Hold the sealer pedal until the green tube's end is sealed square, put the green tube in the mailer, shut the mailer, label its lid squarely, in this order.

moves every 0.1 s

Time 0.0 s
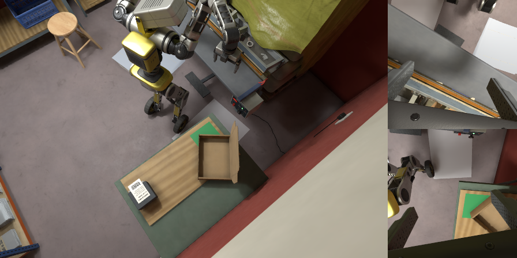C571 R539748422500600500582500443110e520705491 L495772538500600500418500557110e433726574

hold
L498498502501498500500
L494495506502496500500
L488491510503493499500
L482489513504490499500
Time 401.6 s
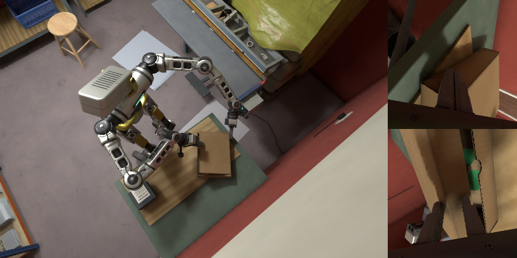C571 R509820337569573499427569501028e427773282 L555838352493555417491416446000e515768437

R502501500500500500504
R502502501
R503504501500500499497
R504505501500500498500
R503506501500500497500
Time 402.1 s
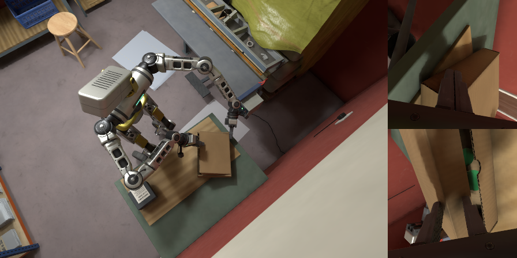C571 R509821338570572499428570501030e427774282 L555838352493555417491416446000e514768437

R502507500500500497500
R502507500500500497500
R503506499500500496500
R502506499500500496500
R502506499500500497500
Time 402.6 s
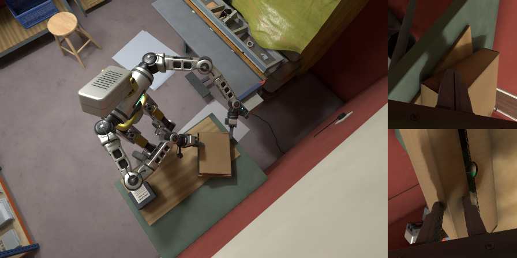C571 R509824338574568499432574501029e426778281 L555838352493555417491416446000e514768437

R502506500500500497500
R502506500
hold
R502502500500500499500
hold
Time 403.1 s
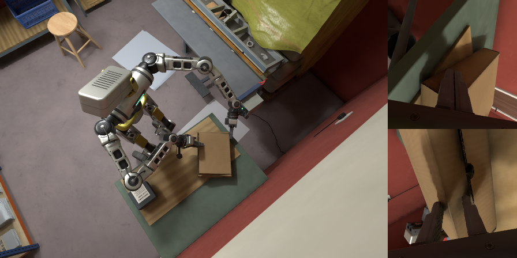C571 R509826338576565499435576501029e425780281 L555838352493555417491416446000e515768437

hold
hold
R501501500500501506504
R499501499500501512500
R498499499500501515496
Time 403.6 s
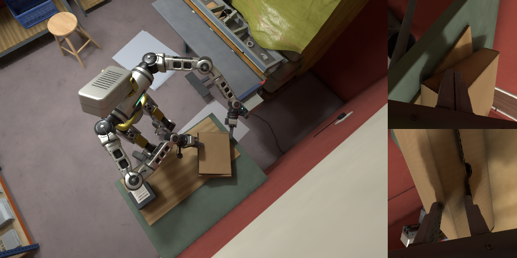C571 R509826338572569499431572501034e426777282 L555838352493555417491416446000e515768437

R497500499500500515500e512481507
R498500500500500515497
R498502500500500515500
R499503500500500514500
R499503500500500514500
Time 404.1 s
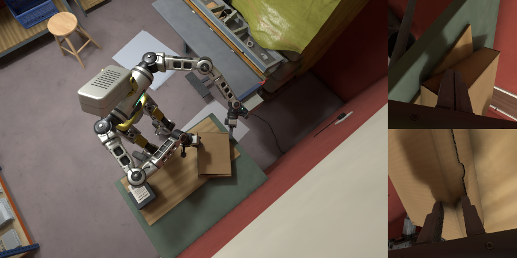C571 R507826338549587499413549502027e432770285 L555839352492555417491416446000e514768437

R499503500500500514500
R500504500501500514500
R500504500501500514503
R501504500500500514500
R500503500500500514495
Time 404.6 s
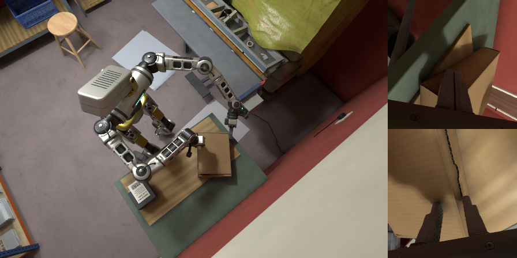C571 R507828338525597500403525502030e439768291 L555839352492555417491416446000e514768437

R500503500500500514500 L500500500
R500503500500500514500
R501502500500500514495
R503502500500500512500
R504503500500500510495
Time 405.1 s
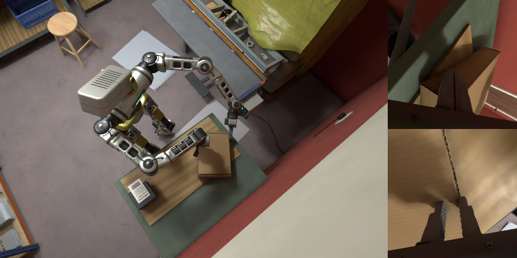C571 R507829338500600500400500502020e446768299 L555839352492555417491416446000e514768437

R504503500500500506500
R505503500500501502495
hold
R502502499500500499500
hold
hold
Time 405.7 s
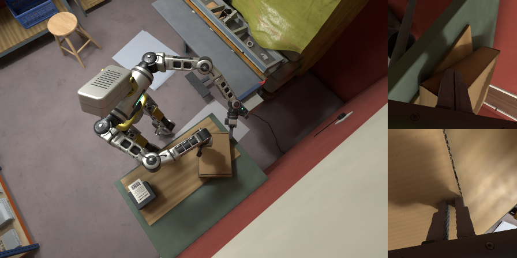C571 R508830338494600500400494502011e449769302 L555838352493555417491416446000e514768437

hold
R501503499500500500503
R501504499500500500503
R501504500500500499496
R501504500
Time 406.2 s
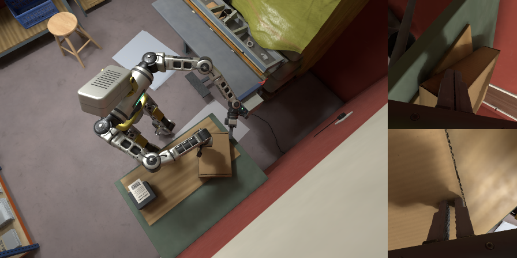C571 R509831338495600500400495502010e449769302 L555839352492555417491416446000e514768437

R500504499
hold
R500503499
R500504499
R500505499
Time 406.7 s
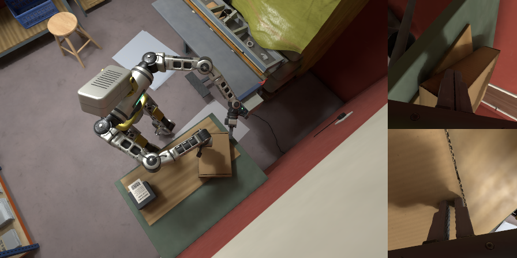C571 R509832338495600500400495502010e449770302 L555839352492555417491416446000e514768437

hold
R500504499
R500504499
hold
hold
hold
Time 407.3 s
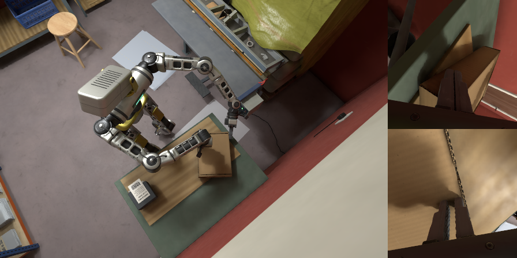C571 R509833338495600501400495502010e449770302 L555839352492555417491416446000e514768437

R500500499 L500498500
R500494499e501492501 L500492500e500490500
R500484499e501483501 L500483500e500482500
R500476500e501476501 L500476500e500476500
R499473500e501475501 L500474500e500473501
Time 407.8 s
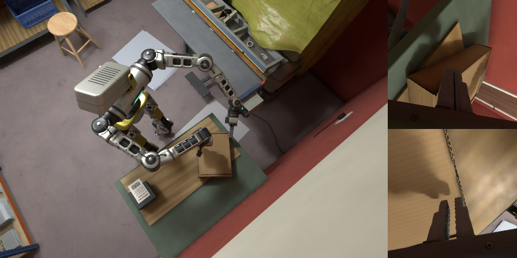C571 R509825338495600500400495502010e449764302 L555830352492555417491416446000e514761437

R500472500e500474500 L500472500e500472501
R500474500e500475501 L500474500e500474501
R500479500e501478501 L500479500e500479500
R500487500e501484501 L500487500e499485498
hold
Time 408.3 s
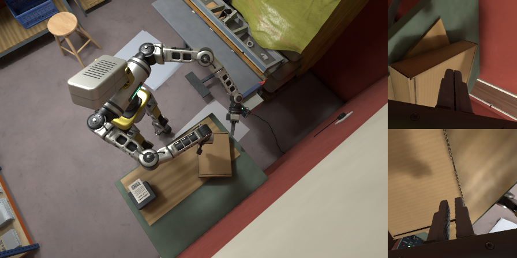C571 R509814338495600500400495502010e449752302 L555820352492555417491416446000e514749437

hold
hold
hold
hold
R500501492500501498500 L502499498500499499500
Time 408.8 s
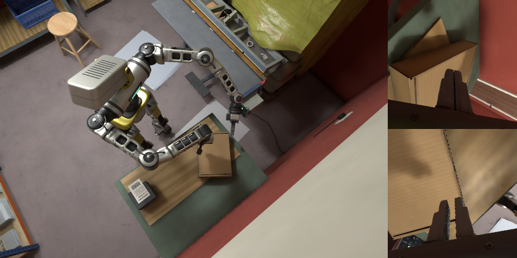C571 R509814337495600500400495502010e449752302 L555820352493555417491416446000e514749437

R500502484501502495500 L503497497499498499500
R497503476503504492500 L504495494498497498500
R495503471504504489504 L505493494498497498500
R493504468505504486500 L506491493497496498500
R490505470506504484500 L507490492497495498500
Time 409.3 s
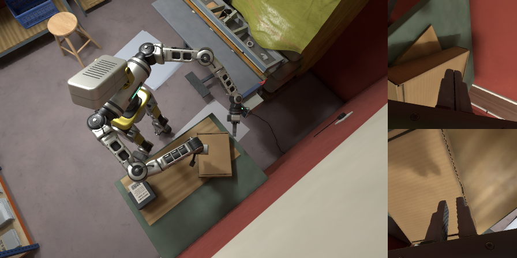C571 R506816323515599506402515509014e436753289 L558816349500551414491414449000e514748437

R487505475507504484500 L507491492497495498500
R484504480508503484500 L508491491497495497500
R484503486508501485500 L508491492497494498500
R483503491508500485505 L506491493498494498500
R482501497509500485500 L505491493498495498500
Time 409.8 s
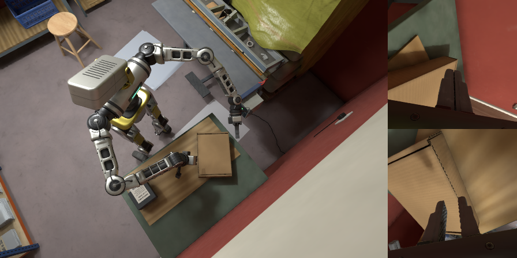C571 R498818315543588519410540517019e412759275 L561812344510547412492413452000e515747438

R480500501509500485500 L506491493498494498500
R479498504509499485500 L507492494498494498500
R479496506509498485500 L507492494498494498500
R480495508509498485500 L507492495499494499500
R480493511509498485504 L507492496499494499500
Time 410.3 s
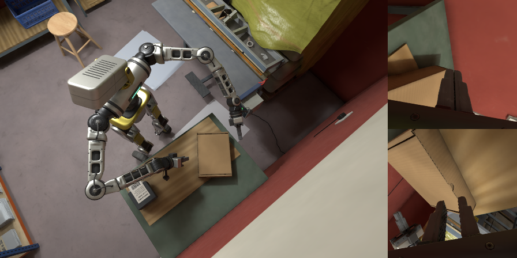C571 R487816318565568533424561523020e389762271 L565807341521544413495411454000e515747438

R480491512509498485500 L507492496499494499500
R480488512509498484500 L506494496500493500500
R480486511508499484500 L505494496501493500500
R480485510508500485500 L503495497501494500500
R483487508507501487500 L502496498501495500500
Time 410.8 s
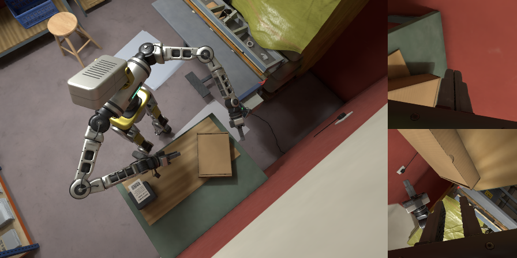C571 R476809324580542543443576532023e371761273 L567804339531545416500412453000e514746438

R486490507505501489500 L503497499501496500500
R488491506504501490505 L502498499501496500500
R487490505504502489500 L501498499501496501500
R486489503504503489497e479507509 L501498499501496501500
R486489501504505489500 L501497499502496501500
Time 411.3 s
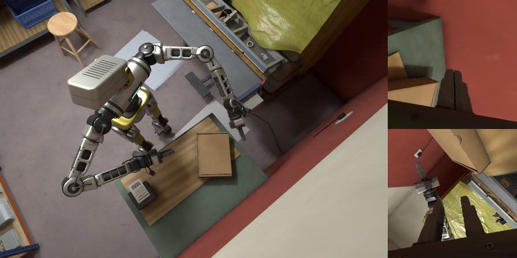C571 R470804326587524543458582539026e362761275 L568803339536546419504412452000e514744438

R482489498504507486500 L500498499503496502500
R480489494504510485503 L499498499503496502500
R481492491503512487500 L497499499504496502500
R483496489502514489504 L496500501504496503500
R481500485500515490500 L494500501504496504500e497486493
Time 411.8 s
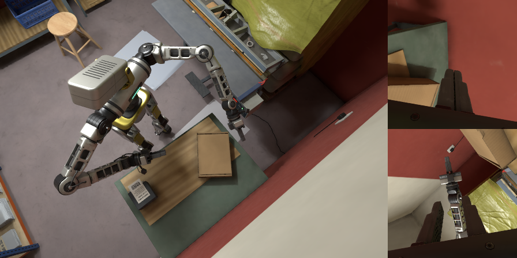C571 R460800322597501526486586549029e356759278 L567802338540553425511416447000e513738434

R480504482499516492500 L493501501504496504500
R480507481498516495500 L491501500505498504500
R479509482497517496500 L492501500505498504500
R478511480496517498500 L492500501505498503500e493482486
R478513480495516500503 L490502502505499503500e495489493
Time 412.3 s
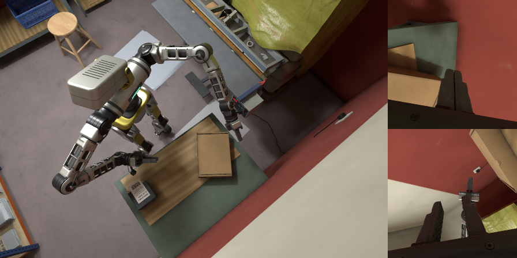C571 R448804311599492493510589544029e354760279 L563802339540562433520422440000e510728428

R477515480495516501500 L489504501505500504500
R475517481494517502500 L489503500505500505500e507513515
R474516483494516504500 L489501502505500505500e508514517
R473515484494516505500 L490501504504500504500
R470515485493515505500 L487502502504500504500e501504506
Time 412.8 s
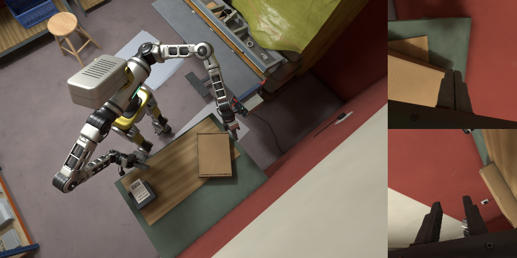C571 R435812303595495468515594531032e352763280 L557804340535570438526429434000e512731432

R468514487493515506505 L487502501505501504500
R467514489493515507500 L486502502505501504500
R467513491492514508500 L486500502504501505500
R466513491492513509500 L486500501504502505500
R466512490493513509500 L487501502504502504500
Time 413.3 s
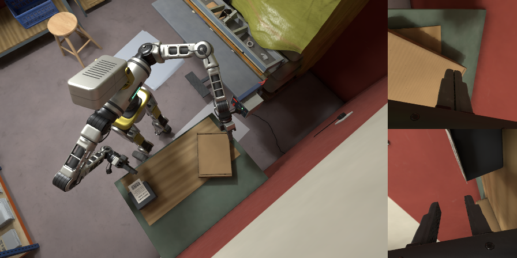C571 R415820296582502443506599512037e350766282 L549804341527578444530438428000e512732434

R469511492493511509500 L488501502504502504500
R474509496494509508503 L490500501503502503500
R481506497496507506500 L492500501502502502500
R487503498497505504495 L494500501502501502500
R493501499 L497500501
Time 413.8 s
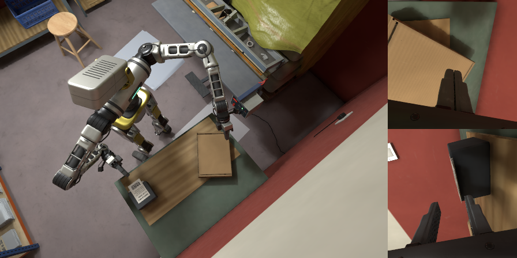C571 R404823294573505432496600503035e348768284 L545804342522582447531443424000e512731434

hold
hold
hold
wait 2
R506504494500500499497
R511507488499501499495
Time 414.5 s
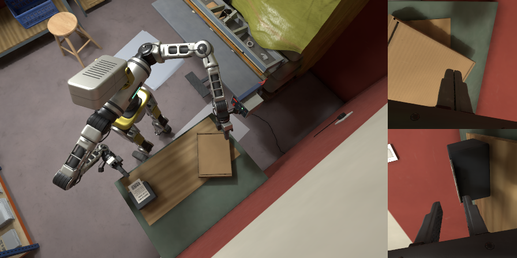C571 R406824293573505432497600503030e348769284 L545804342522582447531443424000e512731434

R512506487499501499494 L500500500
R512504488
R512502489500500500494
R512501489
R511501491500499500496
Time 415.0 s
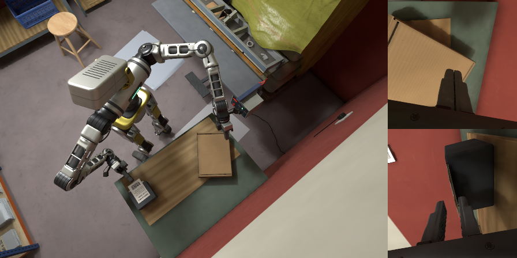C571 R412826286573504431497600502016e350769283 L545804342522582447531443424000e512731434

R509502492
R507501493500500500496
R505501495
hold
hold
hold
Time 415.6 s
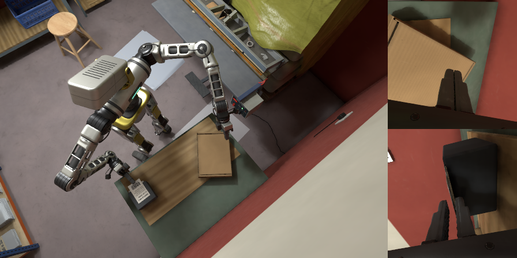C571 R415827284573504432497600502012e351769283 L545804342522582447531443424000e512731434

R500500500500500500497
R500500499500500500504
R500500499500500500504
R500500500500500500504
R500500500500500500504
